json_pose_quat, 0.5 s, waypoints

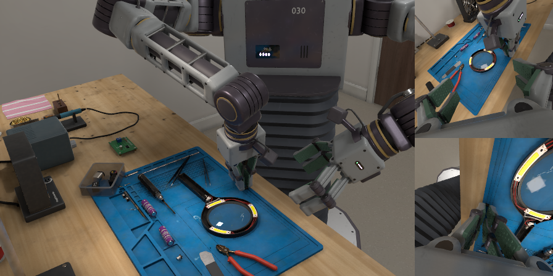R 527 -55 29, -31 -9 -95, 62 -77 -13, 7. L 635 73 100, 0 -79 -62, -100 0 1, 112. Camera 1264 87 552, -84 -24 -49, -23 97 -7
{"right": {"position": [0.527, -0.055, 0.029], "rotation": [0.011, -0.927, -0.337, 0.163], "gripper": 0.007}, "left": {"position": [0.635, 0.073, 0.100], "rotation": [0.310, 0.638, -0.634, 0.308], "gripper": 0.112}}

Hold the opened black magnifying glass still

{"right": {"position": [0.528, -0.057, 0.038], "rotation": [0.009, -0.927, -0.337, 0.163]}, "left": {"position": [0.635, 0.068, 0.098]}}
